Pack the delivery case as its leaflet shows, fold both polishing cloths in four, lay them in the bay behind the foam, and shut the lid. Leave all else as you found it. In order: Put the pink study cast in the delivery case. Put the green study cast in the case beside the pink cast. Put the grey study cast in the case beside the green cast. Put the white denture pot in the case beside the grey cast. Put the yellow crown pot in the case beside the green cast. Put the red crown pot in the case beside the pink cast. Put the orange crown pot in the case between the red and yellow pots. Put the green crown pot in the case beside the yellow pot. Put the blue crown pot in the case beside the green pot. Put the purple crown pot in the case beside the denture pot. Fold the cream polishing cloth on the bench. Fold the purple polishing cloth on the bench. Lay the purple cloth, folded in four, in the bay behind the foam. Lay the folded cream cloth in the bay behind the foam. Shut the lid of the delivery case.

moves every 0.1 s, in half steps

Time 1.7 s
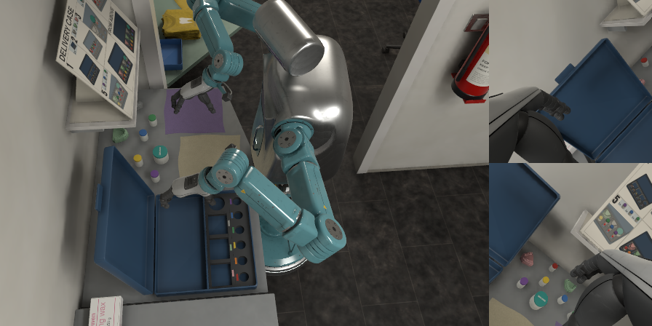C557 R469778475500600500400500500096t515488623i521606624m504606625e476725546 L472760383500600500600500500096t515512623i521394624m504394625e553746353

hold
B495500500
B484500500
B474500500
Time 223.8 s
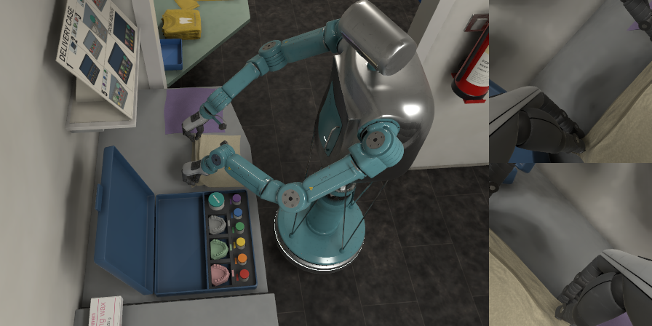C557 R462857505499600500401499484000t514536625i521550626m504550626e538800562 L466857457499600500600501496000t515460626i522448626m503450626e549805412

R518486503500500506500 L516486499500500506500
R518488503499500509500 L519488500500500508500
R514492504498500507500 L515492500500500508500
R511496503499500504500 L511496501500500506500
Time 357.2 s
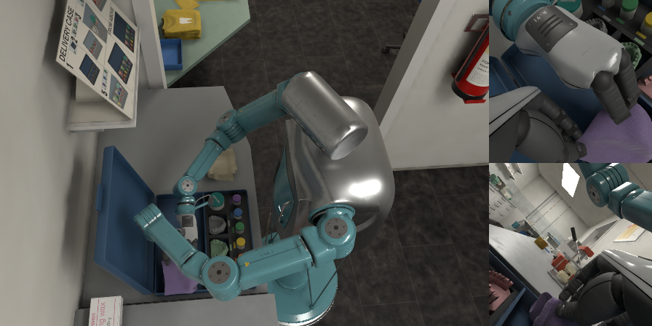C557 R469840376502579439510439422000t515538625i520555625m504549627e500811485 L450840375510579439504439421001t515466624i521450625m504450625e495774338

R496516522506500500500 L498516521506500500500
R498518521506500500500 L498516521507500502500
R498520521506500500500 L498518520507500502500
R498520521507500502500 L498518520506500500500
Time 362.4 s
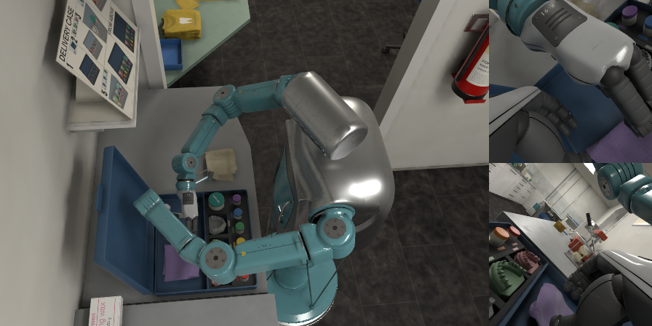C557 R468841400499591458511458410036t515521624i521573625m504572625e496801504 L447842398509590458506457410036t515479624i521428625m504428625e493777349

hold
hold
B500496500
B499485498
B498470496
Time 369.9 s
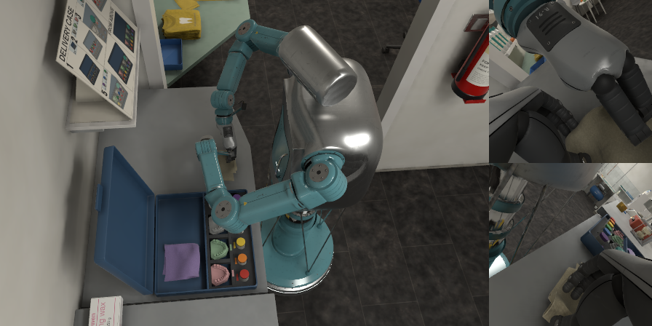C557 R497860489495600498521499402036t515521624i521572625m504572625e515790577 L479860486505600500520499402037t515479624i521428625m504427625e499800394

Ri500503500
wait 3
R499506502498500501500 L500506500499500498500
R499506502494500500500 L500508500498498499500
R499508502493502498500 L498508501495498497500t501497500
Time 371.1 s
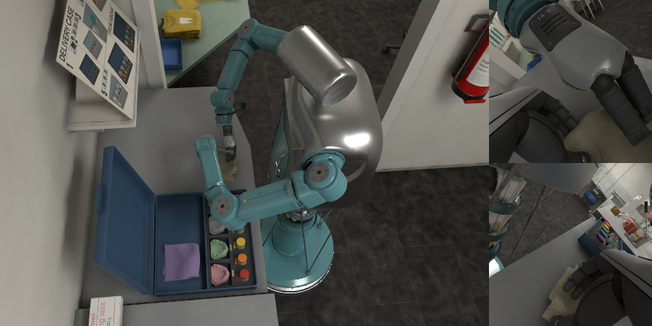C557 R497860490496600493520494402036t515521624i521573625m504572625e517790578 L479860487506600497520495402035t515478624i521428625m504428625e499799396

hold
Lt500499500
Rt499500500
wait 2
Lt500498500
Rt500505500i500496500m500495500 Lt500494500i500505500m500504501
R500504500i500495500 L499506496t500495500
Ri500495500m500495500 Lt500494500i500505500m500505500
R500506500t500504500i500494500m500495500 L501508496t500494500i500505500m500506500
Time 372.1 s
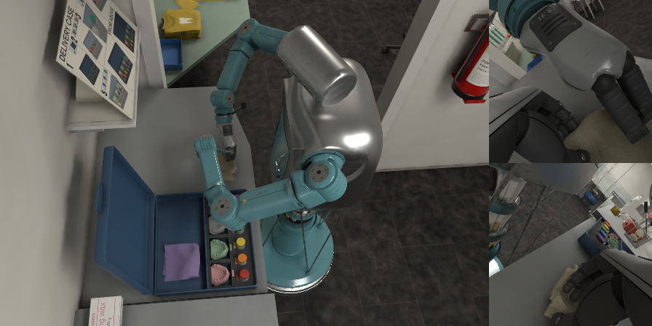C557 R497860489496600492520493402028t515525624i521570626m504567625e517790578 L479860487506600497520496402028t515475625i521432625m504431625e499799396

Rt500504500i500494500m500495500 Li500505500
Rt500504500i500494500m500495500 Lt500494500i500505500m500505500
Rt500504500i500493499m500495500 Lt500498499i500506500m500506500
Rt500504500i500498499m500495500 Li500506500m500506500
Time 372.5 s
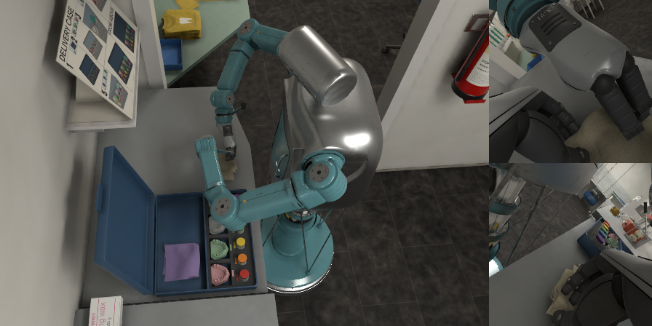C557 R497860489496600492520493402020t515529624i521566626m504561625e517790578 L479860486506600496521495402021t515473625i521437626m504436626e499799396

Rt500504500m500495500 L500506500i500507500m500506500
Rt501505500m500495500 L499506498i500507500m500506500
Rt501506500m500494500 Li500507500m500506500
Rt501507499i499500500m501493499 Li500508499m500506499
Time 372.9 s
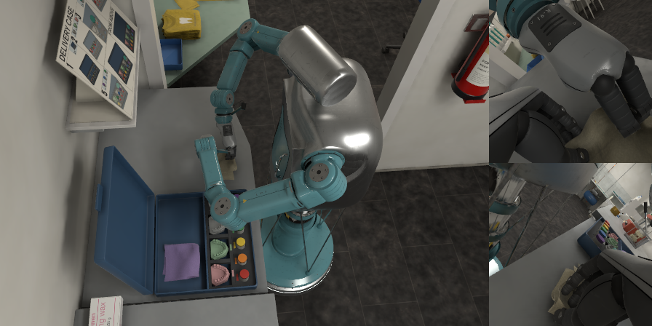C557 R497860489496600492520493402016t514531625i521566625m503558626e517790578 L479860487506600497520495402015t515473624i522443627m504442626e499799396

Rt501504499i500499500m501497499 L499508496i500509498m500506499
Rt502508498i500495500m501496498 Li499509498m500506500
Rt502511497i500493499m500495498 Li499504499m500506500
R501506502 Lm500506499
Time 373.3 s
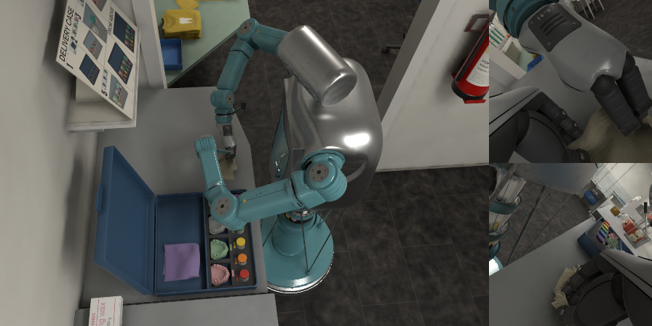C557 R497860489496600492520493402009t514536624i521563625m504557626e517790578 L479860487506600497521496402012t514475625i521447626m504448626e499799396

Rm500494498 L501508496t501494499i499505498m500502498
Lt501489498i499508497m500503498
Ri500496499 Lt501486497i499510497m500504498
L499508496
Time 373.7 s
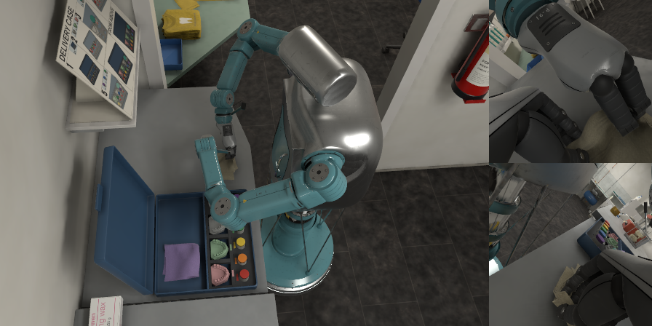C557 R497860489496600492520493402006t514537624i521561625m504556626e517790578 L479860487506600497521495402011t514474625i521448626m504448626e499799396

Rt502508498
hold
Lt502487497
Ri500496499m500494498
hold
R501504504 L499504496
R501500504 L499500496500502500500
R501494502500502500500 L499494496498504501500
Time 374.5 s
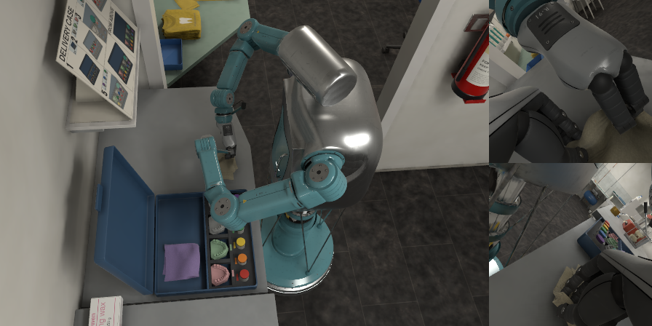C557 R497860490496600492520493402005t514538624i521560625m504556626e517790578 L479860486506600496520495402007t515471624i521450626m504450625e499799396

R500488500500504500500m501494498 L499486496498504501500
R501482498499504498500t502508498 L499480498498504499500
R501480498i500497499 L497480497496504499500
R501480498499502498500m500494497 L497480497
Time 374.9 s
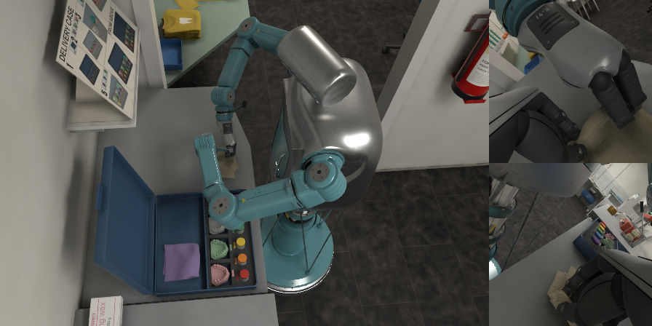C557 R497857489496600492518493402003t515539624i521560625m504555626e517789579 L479857486507600494518493402002t515468623i521451625m504451625e497797396

R501480498498502499500i500496499 L499478496496502499500t501493499i499508497
R501480496496502499500 L498478494494502500500m501502499
R501482496494502500500 L498478494494502500500t501492498
R501482496493500498500 L498480494493502498500m500503499
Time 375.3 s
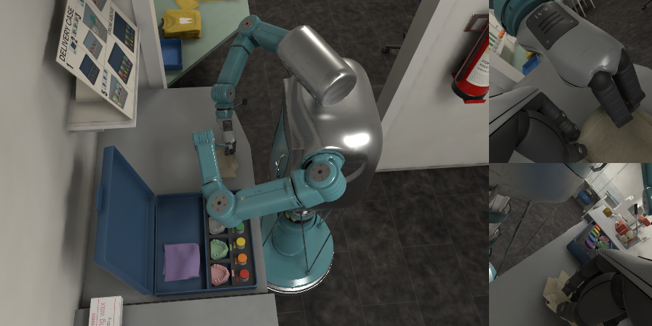C557 R497852488496599489517490402003t515539624i521559625m504555626e518788580 L479852484506599490516489402001t516467624i520451625m505451625e496794396

R500482494493500498500 L498480494493502498500i500508497
R500484494494500500500 L498484494
R503490495496500499500 L499488496496500499500
R503494497496500499500 Lt500491498
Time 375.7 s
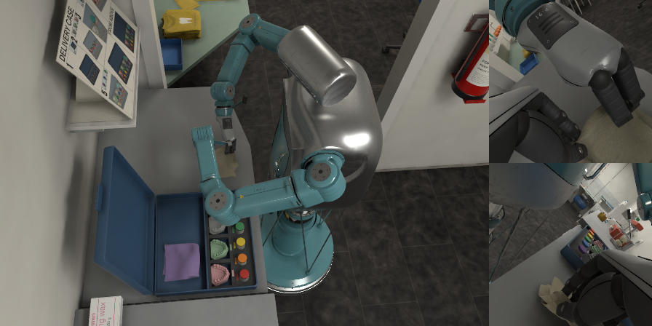C557 R497849487497599485517486402003t515539624i521559625m504554626e518787581 L479849483507599486515485402001t516468624i522451625m504452625e495791397

hold
hold
R500500500 L499498498m501503499
R499492498498500499500 L499490498498500499500
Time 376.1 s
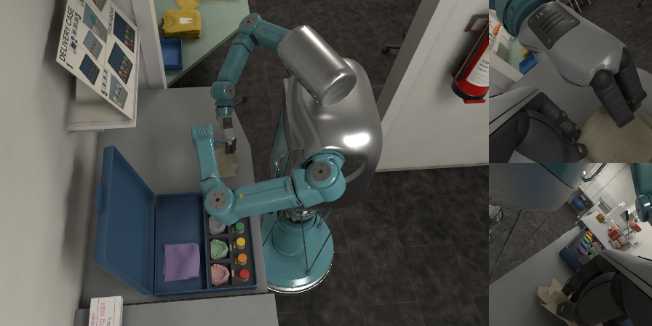C557 R497848487497599484517484403003t515539624i521559625m504554626e519787581 L479849483507599485515484402001t516467624i522451625m504452625e494791397

R499482496495502497500 L498480499493502498500
R498472494491502499500 L497470497489502499500
R498466492489500499500 L498464494489502497500
R497462489487500498500 L498460492489502497500
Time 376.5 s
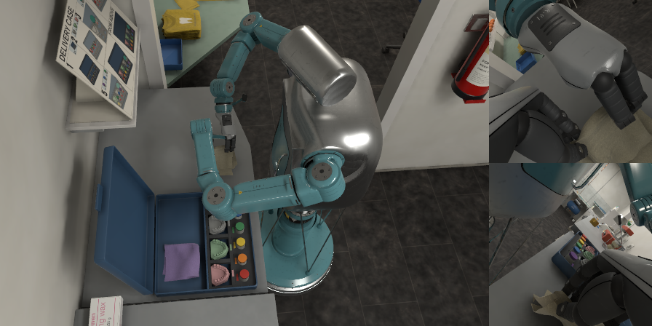C557 R497843485498598478516479404002t515539624i521559625m504554626e519786582 L478843482508597479514478403001t516467624i522451625m505452625e493787399

R493462485487502498500 L497460489489502497500
R493464485489502497500 L494460487489502497500
R493464483489500499500t501508497 L494460487489502497500
R492464481489500499500 L493462485489502497500
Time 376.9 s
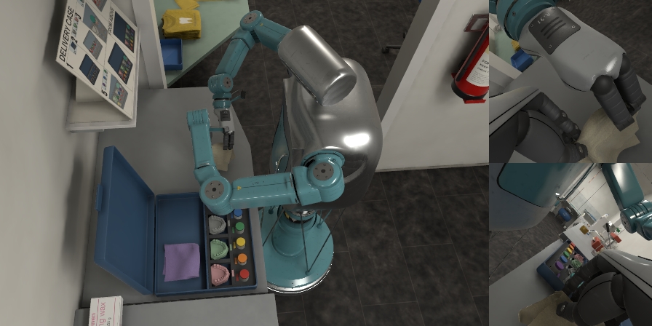C557 R495835482499595470515470406002t515539624i521559625m504554626e519785582 L477834479510595471512470405001t516467624i522451625m505452625e490781400

R490466480489502499500 L491464484489502499500
R487468479491502499500 L488468481489502499500e492468500
R485470479491500499500 L485470479491502499500
R483472478491500499500e484500488 L483470478491502499500
